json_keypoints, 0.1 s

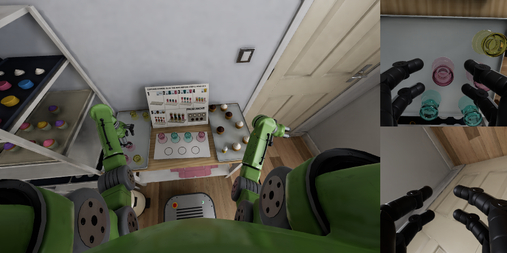R 425 -568 172, 10 -77 -63, 54 57 -62, 26, tips 18 -21 147, 18 21 146, -18 21 147, -18 -21 147. L 491 331 130, 0 -8 -100, -100 0 0, 51, tips 19 33 146, 18 -34 147, -18 -34 146, -18 34 146. Base. Camera 103 -7 815, 54 -5 -84, -9 -100 0
{"right": {"points": [412.6, -475.6, 247.5, 412.5, -581.4, 186.6, 437.2, -555.1, 158.1], "thumb": [18.4, -21.2, 146.5], "index": [18.4, 20.8, 146.5], "middle": [-18.4, 20.7, 146.5], "ring": [-18.4, -20.7, 146.6]}, "left": {"points": [491.4, 340.3, 250.0, 455.2, 330.9, 130.5, 526.6, 330.8, 130.2], "thumb": [18.9, 33.4, 146.2], "index": [18.4, -33.9, 146.6], "middle": [-18.4, -33.8, 146.1], "ring": [-18.4, 33.7, 146.3]}, "base": [0.0, 0.0, 0.000]}

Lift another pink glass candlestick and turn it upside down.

{"right": {"points": [421.1, -472.6, 247.8, 430.3, -584.9, 200.4, 450.4, -559.8, 167.4], "index": [18.4, 21.0, 147.0], "middle": [-18.4, 20.8, 146.5], "ring": [-18.4, -20.8, 146.5]}, "left": {"points": [491.9, 354.9, 238.6, 456.4, 353.8, 118.6, 527.6, 353.7, 118.7], "thumb": [18.9, 33.5, 146.1], "ring": [-18.4, 33.7, 146.2]}}
